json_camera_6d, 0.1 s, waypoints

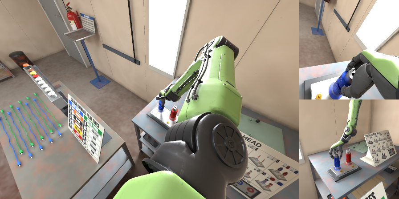R 88 16 845, -9 64 76, -8 -77 63, 39, tips 15 20 124, 24 73 125, 6 74 125, -10 43 56. Base. Head -52 50. Camera 1632, 0 -64 -77
{"arm": {"position": [0.088, 0.016, 0.845], "rotation": [-0.993, 0.006, -0.118, -0.080, -0.769, 0.634], "gripper": 0.039, "thumb": [0.015, 0.020, 0.124], "index": [0.024, 0.073, 0.125], "middle": [0.006, 0.074, 0.125], "ring": [-0.010, 0.043, 0.056]}, "base": [0.000, 0.000, 0.000], "head": [-0.909, 0.873]}

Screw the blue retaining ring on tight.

{"arm": {"position": [0.089, 0.016, 0.844], "rotation": [-0.993, 0.008, -0.116, -0.080, -0.766, 0.638], "gripper": 0.044, "thumb": [0.015, 0.016, 0.124], "index": [0.024, 0.077, 0.125], "middle": [0.006, 0.077, 0.125], "ring": [-0.010, 0.042, 0.056]}, "base": [0.001, 0.000, 0.001], "head": [-0.904, 0.876]}
